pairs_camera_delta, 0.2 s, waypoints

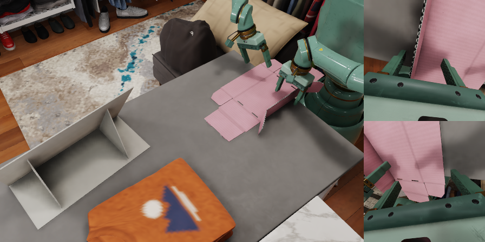R 301 -236 1293, 40 75 53, -53 -28 80, 110. L 396 -98 1218, -10 66 75, -63 -62 46, 78. Base. Camera 925, 0 -62 -78

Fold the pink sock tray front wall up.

R: position x=+8 y=-14 z=+8 rotation rx=-7.4 ry=+3.0 rz=-1.0 | L: position x=-2 y=+9 z=+6 rotation rx=-1.4 ry=-0.4 rz=+0.3 grip=-4 | base forward=+0 left=+0 turn_left=+0.0
